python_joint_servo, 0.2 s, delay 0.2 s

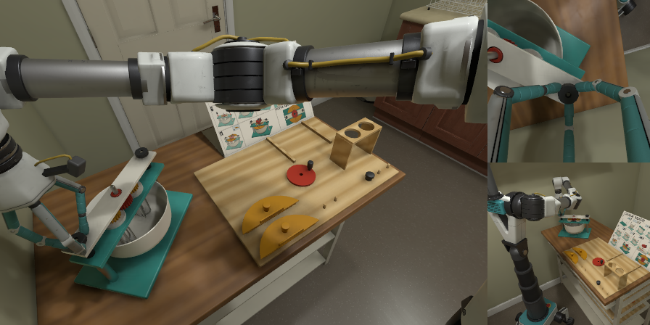R joints 75 5 -63 56 -118 102 122, 622 68 194, 0 0 -100, -22 97 0, 24, tips 0 -19 198, 16 8 198, -16 10 198. Torso joints 490. Base. Camera 216 132 616, 35 -62 -70, -89 -45 -5
arm.servo_j([1.301, 0.080, -1.097, 0.979, -2.057, 1.772, 2.129])
arm.gripper.move(0.024)
arm.move_thumb(0.000, -0.019, 0.198)
arm.move_index(0.016, 0.008, 0.198)
arm.move_middle(-0.016, 0.010, 0.198)
torso.move(0.490)
base.move(0.000, 0.000, 0.000)

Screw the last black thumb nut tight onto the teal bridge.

arm.servo_j([1.275, 0.061, -1.034, 0.977, -2.128, 1.803, 2.968])
arm.gripper.move(0.026)
arm.move_thumb(0.000, -0.020, 0.198)
arm.move_index(0.017, 0.008, 0.198)
arm.move_middle(-0.017, 0.011, 0.198)
